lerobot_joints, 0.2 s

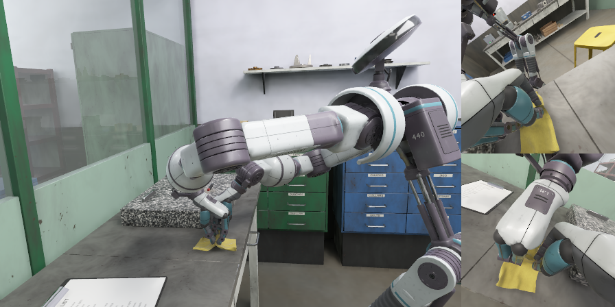R joints 84 -12 -88 92 35 -70 64, 435 489 883, -16 14 -98, 72 70 -2, 0, tips 22 49 153, 26 69 155, 9 56 78. L joints 45 91 -44 108 115 -89 -122, 387 536 882, -3 3 -100, 70 71 0, 0, tips 22 -49 151, 25 -70 153, 9 -56 78. Torso joints 472. Camera -533 1104 1401, 80 -56 -19, -58 -81 -4
{"right_j1.pos": 83.8, "right_j2.pos": -12.5, "right_j3.pos": -88.2, "right_j4.pos": 91.9, "right_j5.pos": 35.4, "right_j6.pos": -70.5, "right_j7.pos": 64.1, "right_grip.pos": 0, "right_thumb_x.pos": 22.0, "right_thumb_y.pos": 48.6, "right_thumb_z.pos": 153.5, "right_index_x.pos": 25.7, "right_index_y.pos": 68.9, "right_index_z.pos": 155.4, "right_middle_x.pos": 9.0, "right_middle_y.pos": 56.1, "right_middle_z.pos": 78.3, "left_j1.pos": 44.6, "left_j2.pos": 91.2, "left_j3.pos": -43.6, "left_j4.pos": 107.9, "left_j5.pos": 115.3, "left_j6.pos": -88.7, "left_j7.pos": -122.0, "left_grip.pos": 0, "left_thumb_x.pos": 22.0, "left_thumb_y.pos": -48.6, "left_thumb_z.pos": 150.9, "left_index_x.pos": 24.9, "left_index_y.pos": -69.6, "left_index_z.pos": 152.8, "left_middle_x.pos": 8.9, "left_middle_y.pos": -55.7, "left_middle_z.pos": 78.5, "t1.pos": 472.4}

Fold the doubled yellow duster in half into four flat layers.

{"right_j1.pos": 83.9, "right_j2.pos": -12.5, "right_j3.pos": -88.1, "right_j4.pos": 92.0, "right_j5.pos": 35.6, "right_j6.pos": -70.5, "right_j7.pos": 64.1, "right_grip.pos": 0, "right_thumb_x.pos": 23.0, "right_thumb_y.pos": 62.2, "right_thumb_z.pos": 148.8, "right_index_x.pos": 27.3, "right_index_y.pos": 55.6, "right_index_z.pos": 150.6, "right_middle_x.pos": 9.0, "right_middle_y.pos": 56.1, "right_middle_z.pos": 78.2, "left_j1.pos": 44.6, "left_j2.pos": 91.3, "left_j3.pos": -43.5, "left_j4.pos": 108.0, "left_j5.pos": 115.3, "left_j6.pos": -88.8, "left_j7.pos": -122.1, "left_grip.pos": 0, "left_thumb_x.pos": 22.2, "left_thumb_y.pos": -52.7, "left_thumb_z.pos": 149.7, "left_index_x.pos": 25.8, "left_index_y.pos": -64.1, "left_index_z.pos": 150.9, "left_middle_x.pos": 8.9, "left_middle_y.pos": -55.7, "left_middle_z.pos": 78.4, "t1.pos": 472.4}
